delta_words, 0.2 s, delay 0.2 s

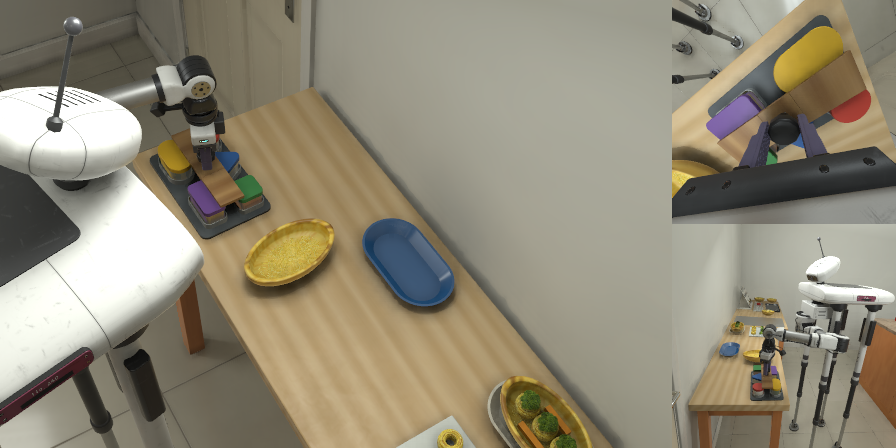R -214 1326 1196, 1 100 0, -18 0 98, 38. Base. Camera 1418, 4 79 61, 100 -5 0

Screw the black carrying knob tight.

R down 2 cw 4 close 8 B500500500
